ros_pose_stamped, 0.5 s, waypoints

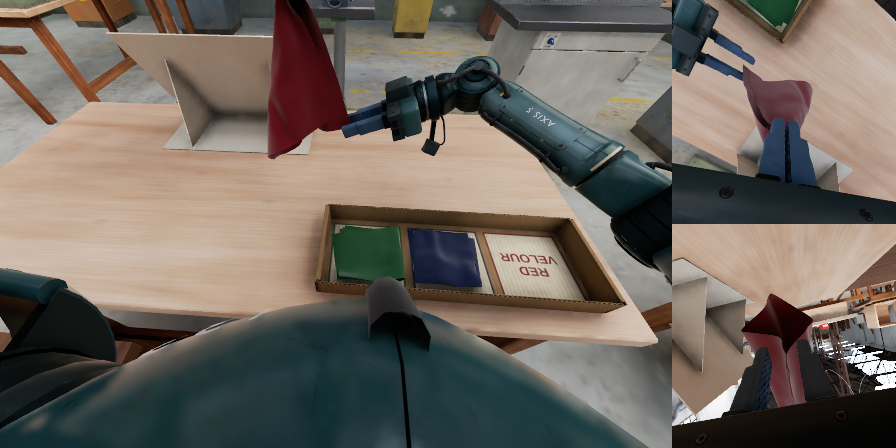R 537 63 182, -8 92 -37, -100 -9 0, 26. L 511 143 378, 0 0 -100, -46 89 0, 2. Base. Head 10 52. Camera 103 13 441, 61 11 -79, 17 -98 0
right_pose: {position: {x: 0.5365, y: 0.0633, z: 0.1823}, orientation: {x: -0.611, y: 0.560, z: 0.413, w: 0.377}}
right_gripper: {position: 0.0264}
left_pose: {position: {x: 0.5112, y: 0.1433, z: 0.3775}, orientation: {x: 0.239, y: -0.971, z: -0.001, w: 0.001}}
left_gripper: {position: 0.0018}
base: {forward: 0.0000, left: 0.0000, turn_left: 0.000}
head: {pan: 0.175, tilt: 0.907}

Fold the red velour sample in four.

right_pose: {position: {x: 0.5369, y: 0.0695, z: 0.1799}, orientation: {x: -0.611, y: 0.561, z: 0.412, w: 0.378}}
right_gripper: {position: 0.0204}
left_gripper: {position: 0.0029}
base: {forward: 0.0000, left: 0.0001, turn_left: 0.000}
head: {pan: 0.173, tilt: 0.907}
